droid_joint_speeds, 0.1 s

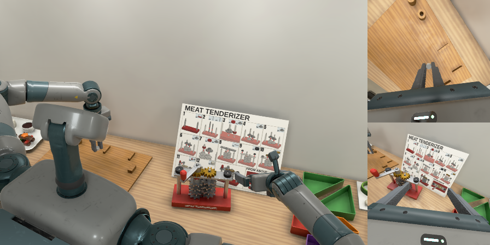R joints 95 77 -99 128 -111 31 -156, 608 -272 228, 65 53 -54, 63 -78 0, 128. L joints 98 60 -107 102 -88 79 -68, 586 400 89, 0 0 -100, 94 -34 0, 18. Torso joints 732. Base. Camera -460 -565 1169, 73 39 -57, 49 -87 2

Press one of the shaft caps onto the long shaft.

[-0.01, 0.00, 0.03, 0.00, 0.02, 0.02, -0.01, 0.00, 0.14, -0.24, 0.09, 0.14, 0.13, 0.14, 0.36, 1.00, -0.005, 0.000, 0.000, 0.00]
